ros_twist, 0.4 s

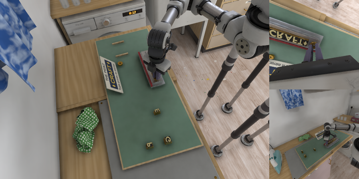R 584 -89 936, 0 0 -100, -54 84 0, 10. Base. Camera 760 387 1624, -7 -53 -84, -96 26 -8

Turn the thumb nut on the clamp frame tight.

twist: {linear: {x: 0.001, y: 0.000, z: -0.007}, angular: {x: 0.00, y: 0.00, z: -0.17}}
gripper: {position: 0.010}
cmd_vel: {linear: {x: 0.000, y: 0.000}, angular: {z: 0.000}}
